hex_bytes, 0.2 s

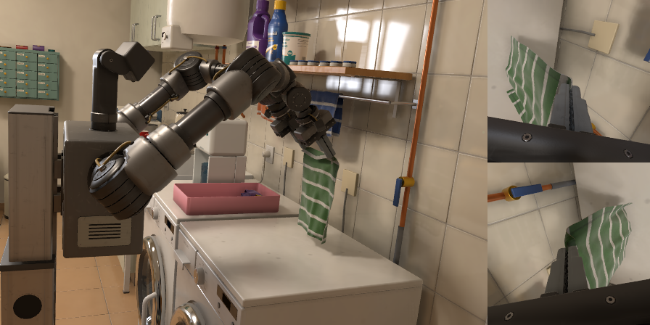R 273 206 1397, 59 76 26, -70 64 -31, 2. L 215 207 1549, 61 76 21, 72 -64 25, 2. Base. Camera 1375, 2 18 98, 100 -8 0

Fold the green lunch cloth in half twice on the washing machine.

82579C8298327FE7FEFFF7F08718287D37F17FBF56800800800
